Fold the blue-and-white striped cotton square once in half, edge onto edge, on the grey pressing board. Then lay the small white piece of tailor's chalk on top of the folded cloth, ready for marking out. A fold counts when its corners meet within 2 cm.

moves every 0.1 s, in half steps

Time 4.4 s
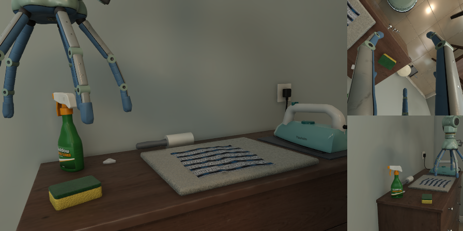C508 R456509344500600500408500462182t500400692i595469692m559581692r441581692l405469692e505416340

hold
Ri504499499l496499499
Ri515495493l485495493
Ri527491486l473491486
Ri530490483l470490483
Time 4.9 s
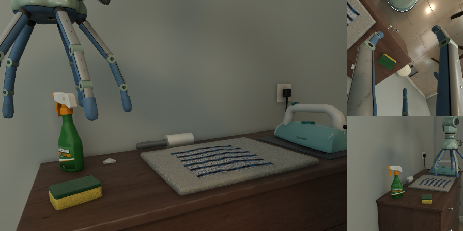C508 R456509344500600500408500462182t500400691i615463682m559581692r441581692l385463682e505416340

Ri527491482l473491482
Ri518494486l482494486
hold
hold
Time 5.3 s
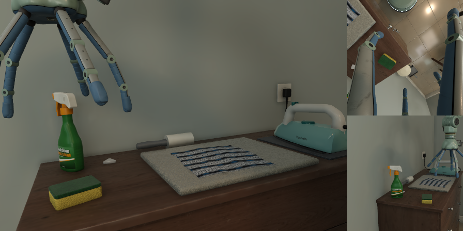C508 R456509344500600500408500462182t500400692i638455666m559581692r441581692l362455666e505416340

R503502503
R520506519t500506500m497495500r503495500
R541514538500502500500t500512500m493491500r507491500
R564520554m493491500r507491500
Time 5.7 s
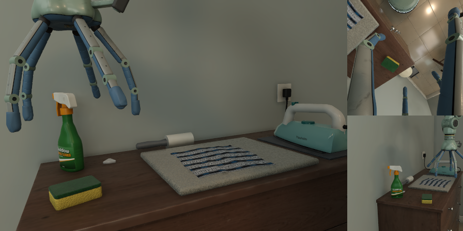C508 R461512349500600500407500462170t500409692i638455665m554574692r446574692l362455665e508413342

R572526564500502500500t500509500m494491500r506491500
R576532568500504500500t500506500m494491500r506491500
R576534568t500505500m494491500r506491500
R574538567t500506500m494491500r506491500
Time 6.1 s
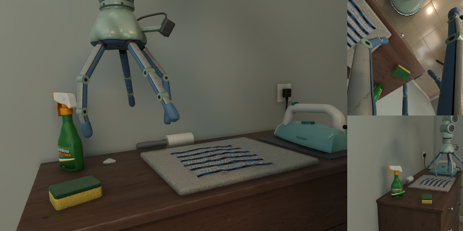C508 R478519363499600499407499464147t500417692i638455665m546563692r454563692l362455665e516407350

R573540565501502499500t500507500m494491500r506491500
R572544564501504499500t500508500m493491500r507491500
R572548564501504499500t500508500m493491500r507491500
R573550563501504499500t500508500m493491500r507491500
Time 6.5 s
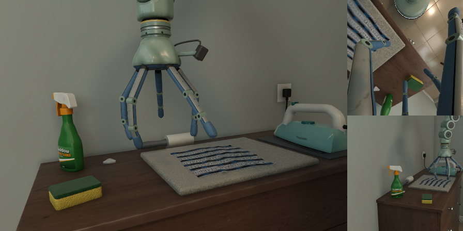C508 R493529377500600500406500466121t500427692i638455665m538552692r462552692l362455665e522409361

R569552561t500508500m493491500r507491500
R564554557501502499500t500509500m493491500r507491500
R561556555501502499500t500509500m493491500r507491500
R551552548t500510500m493490500r507490500
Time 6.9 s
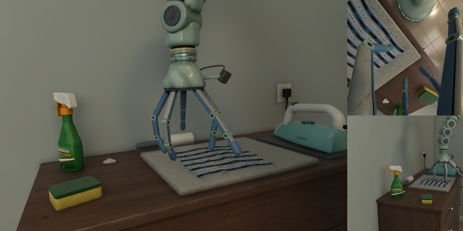C508 R506540389500600500405500468095t500439692i638455665m529540692r471540692l362455665e528415374

R544542538500502500500t500509500m493490500r507490500
R526524522t500509500m493490500r507490500
R509508508503502500500t500511500m493490500r507490500
Rt500512500m493490500r507490500
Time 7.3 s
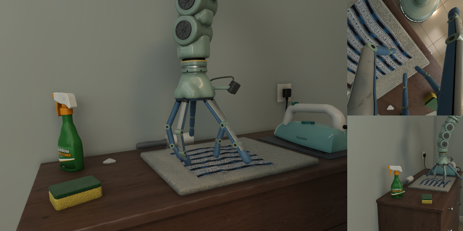C508 R511545393500600500405500469066t500452692i638455665m520528692r480528692l362455665e531419379

R499498499t500512500m493490500r507490500
Rt500512500m497495500r503495500
Rt500513500m497496500r503496500
Rt500513500
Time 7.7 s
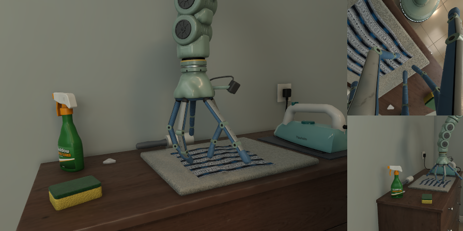C508 R511544393500600500405500469043t500468692i638455665m515521692r485521692l362455665e531419379

Rt500502499m498497499r502497499
Rt500510496i495502504m493491496r507491496l505502504
R500510500t500504500i499500500m500500499r500500499l501500500
R501530499t500510498i498501502m497495498r504495498l502501502
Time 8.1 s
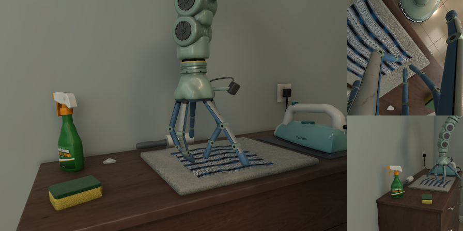C508 R511546393500600500405500469029t500477690i636456667m512516690r488516690l365456667e531420379

R501544499t500515496i495502505m494491497r506491497l505502505
R501542499t500498501i502499499m502503502r498503502l498499499
R501530499
R500514500
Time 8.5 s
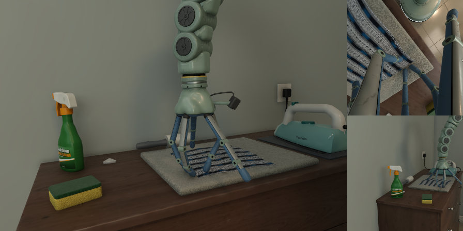C508 R511553393500600500405500469028t500479690i638455666m511516690r489516690l362455666e529427380

Rm503504501
Rm503504501r497504501
Rt500496501m504505501r496505501
Rt500501501m499499501r501499501
R501504501t500502501
R503504503
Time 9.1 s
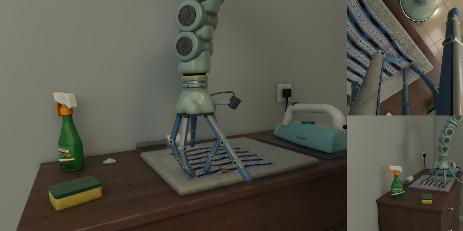C508 R512553393500600500405500469029t500479691i638455666m512517691r488516691l362455666e529427380

R506506503t500504500m497497500r503496500
R506506503t500504500m497496500r503496500
R507506504t500504500
R507506504t500504500m498497500r502497500
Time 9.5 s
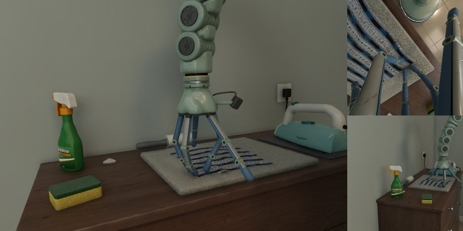C508 R513553393500600500405500469020t500484691i638455666m510513691r491513691l362455666e530427381

R506506503t500504500m498497500r502497500
R506506503t500503501r502497501
R509504503t500503501m498497501r502497501
R509504503t500504501m498497501r502497501
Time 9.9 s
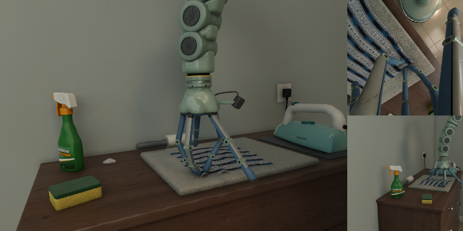C508 R514553394500600500405500469012t500489691i638455666m508511691r493510691l362455666e531426381

R507504504t500504500m497496500r503496500
R507504504t500505500m497496500r503496500
R509504503t500505500m497495500r503495500
Rt500505500m497495500
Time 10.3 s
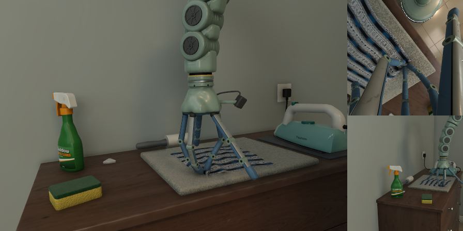C508 R515553394500600500405500469007t500492692i638455666m506508693r494508693l362455666e532426382

Rt500506499m496494499r504494499
R504506501t500502499m495493499r505493499
Rr503496499
Rm495493498
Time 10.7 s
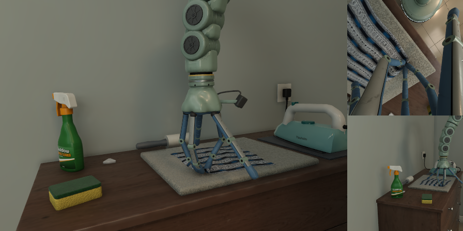C508 R515553394500600501405500469002t500493692i638455666m503505693r495507693l362455666e532425382

Rt500506498m496495497r505494497
Rt500519492i497501503m490486492r511485492l503501503
R503502503t500531483i493502506m483477485r518476485l507502506
R507490507t500536479i489504510m480472481r521472481l511504510
R509476514i490503508l510503508
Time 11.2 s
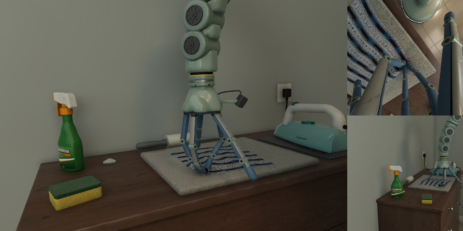C508 R516553395500600500405500469000t500494692i633457670m504505692r496506692l367457670e532425382

R512464522i491503507l509503507
R514462526i492503506l508503506
R514464529i497501502
R511472524l499500499
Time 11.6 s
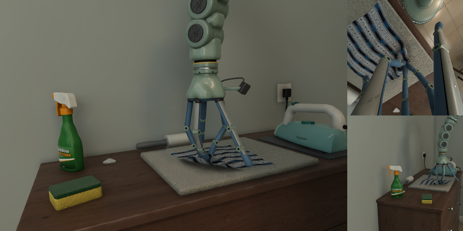C508 R519545400500600500405500469000t500494692i617462683m503505692r496506692l383462683e537419385

R506486514
Rl497499498
hold
hold
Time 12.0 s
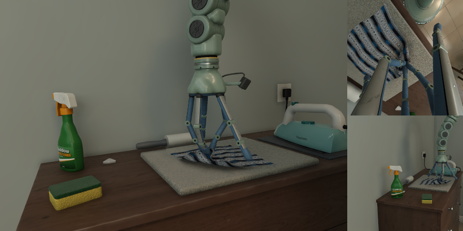C508 R520543402500600500405500469000t500494692i615463684m503505692r496506692l384462684e538417386

R513488518
R525480537
R538484547
R545498545
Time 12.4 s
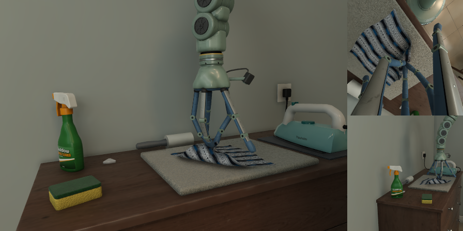C508 R524540408500600500405500469000t500494692i615463684m503505692r496506692l383462683e543415391

R552510541
R558516535
R560520523
R561522511
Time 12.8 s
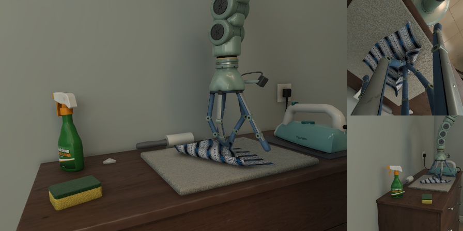C508 R536543415500600500405500469000t500494692i615463684m503505692r496506692l383462683e552417398

R562524495
R562524481i504499497
R557524471
R550524470
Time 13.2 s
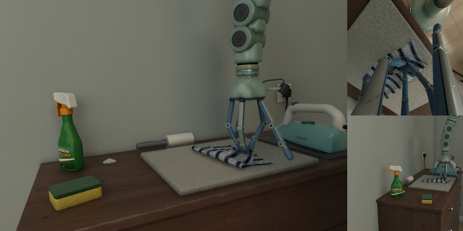C508 R549548412500600500405500469000t500494692i614463685m503505692r496506692l383462683e560419400

R540526475
R529522483
R517514488
hold
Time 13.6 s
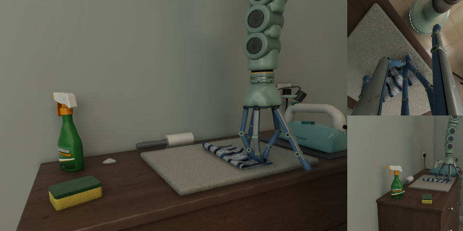C508 R556552408500600500405500469000t500494692i613463685m503505692r496506692l383462683e562422401

hold
hold
hold
Rt500531482i508498495m482475484r518476484l496499497
Rt500514491i510497493m492489492r508489492l489497492
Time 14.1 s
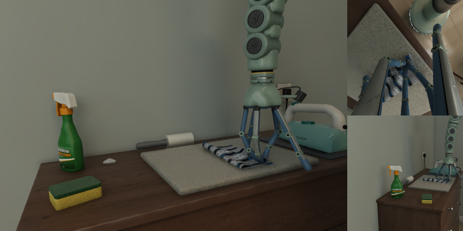C508 R556552408500600500405500469000t500494692i616462684m503505692r496506692l383462683e562422401

R500502500t500494498i518494486m503505498r497504498l481494484
Rt500487500i512496491m508511499r493510499l482494485
Rt500485502i511496491m509512501r492511501
Rt500490502i510497491m506508501r495507501l492497493
